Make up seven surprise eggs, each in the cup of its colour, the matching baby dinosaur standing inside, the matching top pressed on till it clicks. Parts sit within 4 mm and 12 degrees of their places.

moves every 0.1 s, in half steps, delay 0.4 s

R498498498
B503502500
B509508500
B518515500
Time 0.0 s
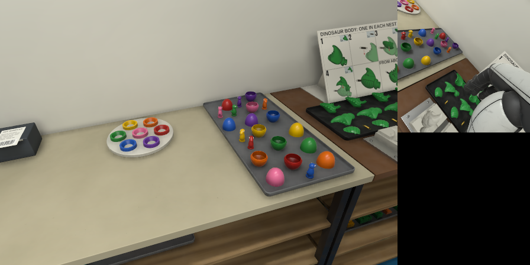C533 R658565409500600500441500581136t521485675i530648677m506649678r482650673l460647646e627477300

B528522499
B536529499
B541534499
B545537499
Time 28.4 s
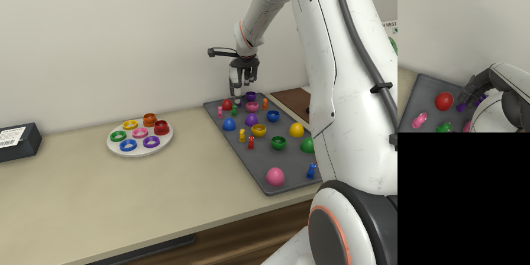C533 R530611482500600499506501600059t521527676i534607678m509606678r486557593l470556584e534501355

hold
hold
hold
hold
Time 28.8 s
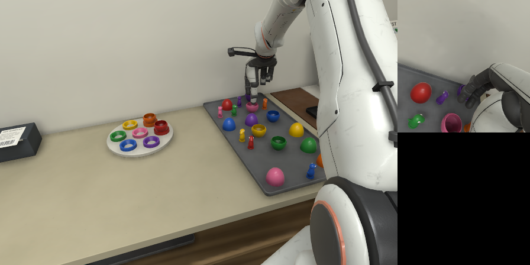C533 R543613485499600499508501600059t521527676i534607678m509606678r486557594l470556584e540504358

hold
R498496498
hold
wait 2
R503512493
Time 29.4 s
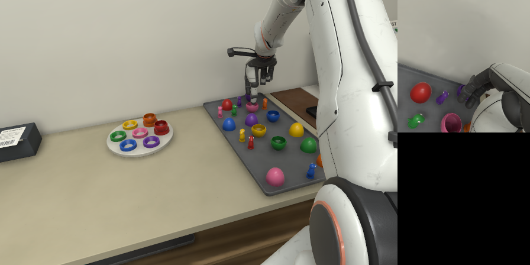C533 R543613484500600500508500600059t521527676i534607678m509606678r486557594l470556584e540504357

R506528489
R506536491
R503530496
R500522498
R500514498
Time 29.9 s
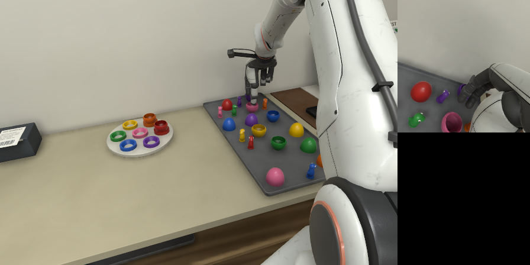C533 R544615484500600500508500600059t521527676i534607678m509607678r486557594l470556584e540504357

hold
R499500496
hold
hold
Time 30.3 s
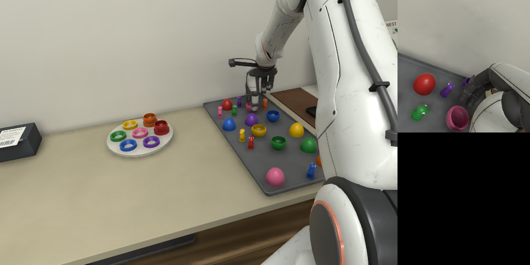C533 R544621483500600500508500600059t521527676i534607678m509607678r486557594l470556584e541507359

Rt500503500i500497500m500498500
Rt500505500i500495500m500495500
Ri500495500
Rt500504500i500495500m500495500
Rt500503500i500495500m500495500
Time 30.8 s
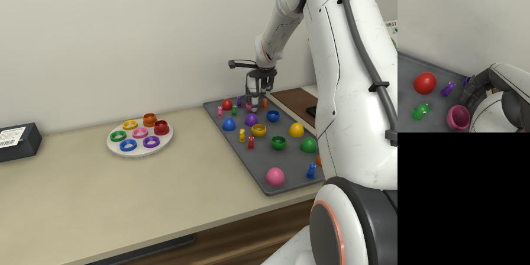C533 R544622483500600500508500600058t521527676i534607678m509606678r486557594l470556584e541507359

Rt500504500i500495500m500495500
Rt500499500i500499500m500495500
Rt500501500i500499500m499500500
R500496498t501505499i500497499m500499499r500500499l500500499
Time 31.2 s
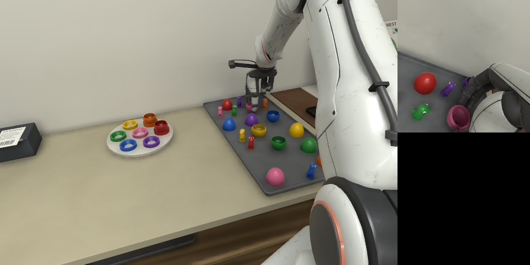C533 R544622483500600500508500600046t521532677i534600678m509600678r486557594l470556584e541507359

R500490498t501510498i499496499m500498499r500500496l500500496
R498478498t501511498i499495499m500496499l501501496
R495458495500496500500r500500496l501501496
R485442491500492500500i499494499m500496499r500501496l501501496
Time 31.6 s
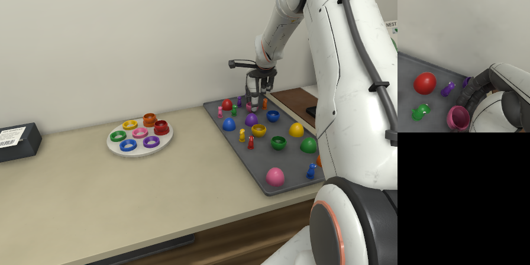C533 R544622483500600500508500600045t521532677i534598678m509597678r486557593l470556584e541507359

R457438481500488500500r500501496
R432450473500486500500r500501496l500501497
R449470480500490500500r500501496l500501497
hold
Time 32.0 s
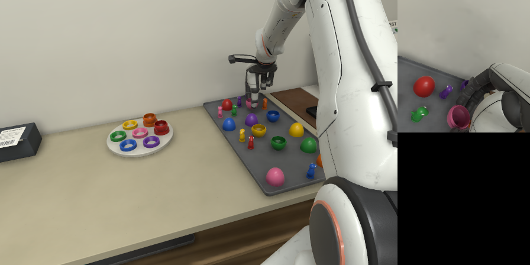C533 R543616483500600500506500600042t521534676i534598678m509597678r486557588l470557579e541505358

R500500498r500501497l500501497
hold
R494496497r499502498l500501498
R466492487500494500500
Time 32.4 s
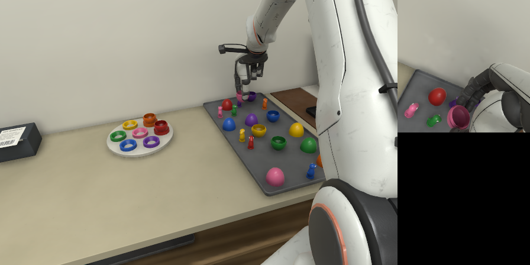C533 R533607479501600501498499600042t521534676i533597678m509597678r486558583l469558575e537498352

R433488477500488500500
R408490468500484500500r500501499
R399494464500484500500
R397498464498482500500
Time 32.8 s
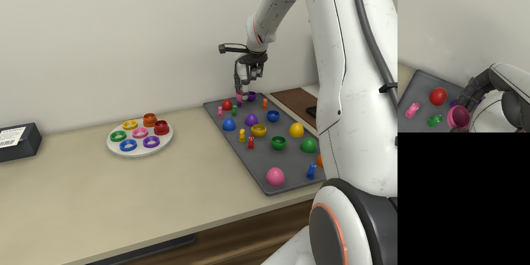C533 R532607479500600500498500600042t521534676i533597678m509597678r486560580l469559572e537498353

R401496467498482500500
R399498466500482502500
R399500464500482502500
R399498466500482502500
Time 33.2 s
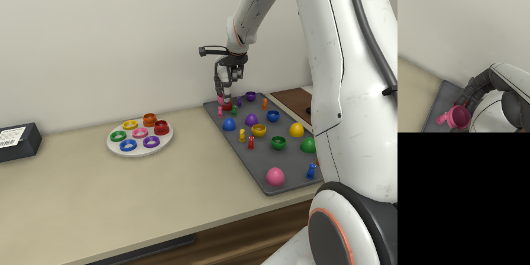C533 R512606472500600500486500599042t521534676i533597678m509597678r486561580l469559572e531494349

R398496468500484502500
R398494468500482502500
R399496466500482502500
R399498464500482502500
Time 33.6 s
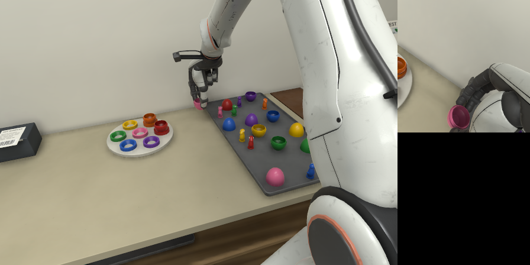C533 R490606465501600500472500596042t521534676i533597678m509597678r486561580l469559572e524492346

R399500464500482502500
R397502464500482502500
R397510464500482502500
R408528468500484502500
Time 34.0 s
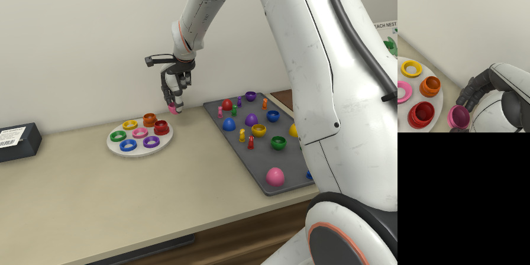C533 R467606458501600500460500591042t521534676i533597678m509597678r486561580l469559572e516492344

R424546473500486502500
R456552483500490502500
R487548493
R500532500
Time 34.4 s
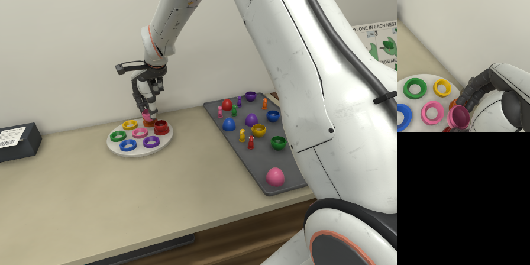C533 R444608450501600500447501585042t521534676i533597678m509597678r486561580l469559572e508494343

R502514500
R502504498
R502504498
hold
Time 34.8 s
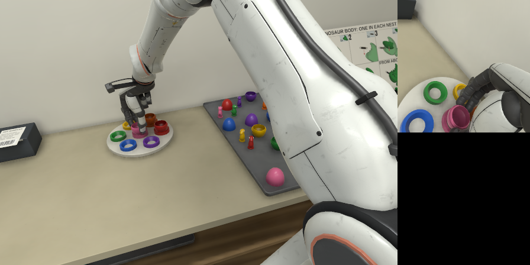C533 R436619447501600499442501582042t521534676i533597678m509597678r486561580l469559572e502500345

hold
R500500498t501507499i500496499m500497499
Rt500502500i500499500m500499500
Rt500499500i500501500m500501500
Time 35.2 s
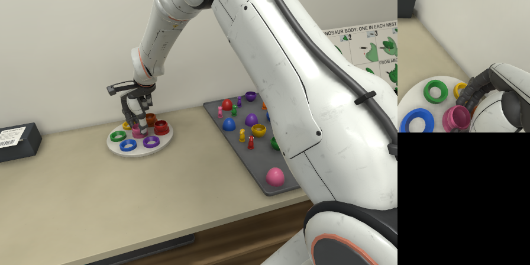C533 R436620447501600500442501582042t520534676i533597678m509597678r486561580l469559572e502501346

R501498496i500502500m500502500
R502494498t501499500i500502500m500502500
R504486501t501498500i500503500m500502500
R512466500t500494500i500506500m500506500r500499502l500499502
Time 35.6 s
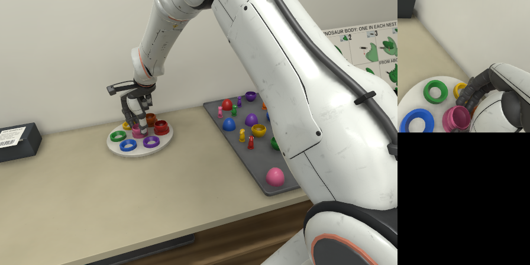C533 R436619447500600500442500582043t519533677i534597678m509597678r486561580l469559572e502501346

R525450497t501495500i500506500m500507500r500498506
R558450495r500498505l501497507
R589466491i500502500r500498509l501499504
R603482491l501498507
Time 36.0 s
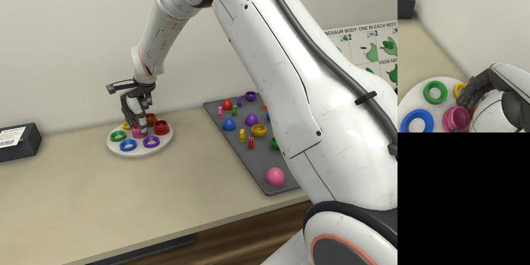C533 R436618447500600500442501582048t520531676i534601678m509600678r486561580l469559572e503501346

R605492492r500499506l501499506
R612498491498498500500l501499505
R614498489r500500502
R610498489
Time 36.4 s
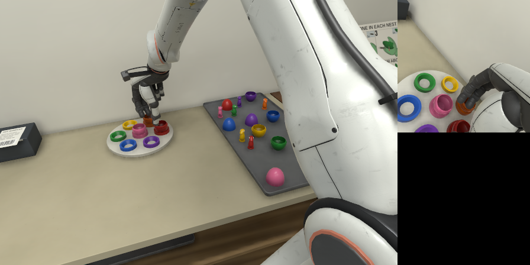C533 R450609446500600500443500582058t521527676i534606678m509606678r486557589l469557578e510493341

R612500489
R610500489
R612502489
R610502491
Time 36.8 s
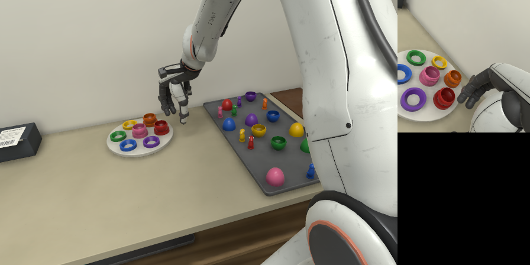C533 R474608445500600500442499581058t521527676i534606678m509606678r486557593l470555584e520487338

R610502491
R610500489
R607498486
R606500488
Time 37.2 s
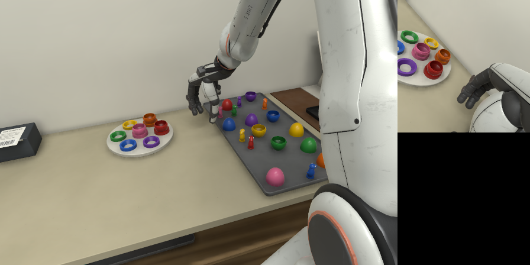C533 R498608443499600500442499581058t521527676i534606678m509606678r486557594l470555584e530483336

R608504490
R595514492
R579520493
R542514494
